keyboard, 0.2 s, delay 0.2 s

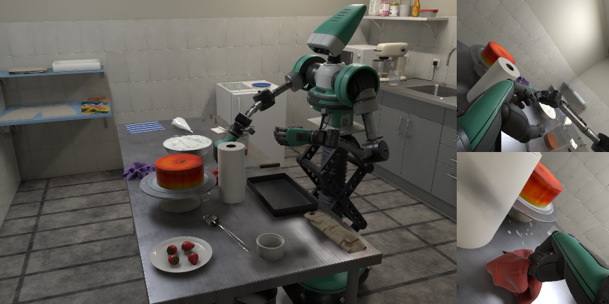R -33 664 1682, -6 100 -4, -87 -8 -49, 0, tips 15 38 125, 21 50 125, 4 48 126, -13 47 122, -28 49 109. L 225 475 1593, -33 9 94, 94 0 33, 45, tips 15 -17 124, 21 -77 125, 4 -76 125, -13 -77 122, -28 -80 109. Base. Camera 1594, 0 34 94, 100 1 0

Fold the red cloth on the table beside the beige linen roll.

R> d1 r18 w1
